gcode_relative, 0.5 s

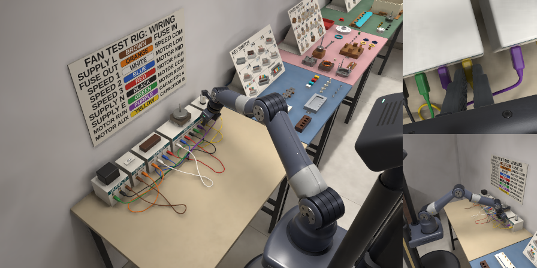R 716 -242 856, 38 -1 -92, -1 -100 1, 11. Base. Camera -7 726 1906, 45 -58 -68, -79 -61 0

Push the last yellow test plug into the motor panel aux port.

G91 G1 X-0.2 Y0.3 Z0.0 A0.2 B-0.1 C-0.1 S25.8
M100 (base) -0.3 0.1 0.0
